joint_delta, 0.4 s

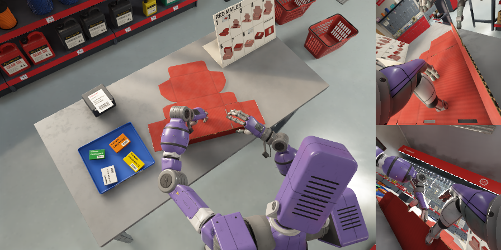R joints 43 17 -13 118 60 -40 -29, 546 -20 120, 57 59 -57, 40 41 82, 96, tips 14 -12 123, 21 106 124, 4 106 125, -13 107 122. L joints 91 27 -48 64 81 -76 -46, 629 122 17, 0 0 -100, -36 93 0, 67, tips 14 -6 124, 21 -88 125, 4 -88 125, -12 -90 122. Torso joints 400. Base. Camera 81 382 1235, 41 -16 -90, -24 -97 6

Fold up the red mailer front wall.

R502506495500500504506500t501500500r500500500 L494496497490499503493501t502500500i500500500m500500501r500500500 T502 B500500500
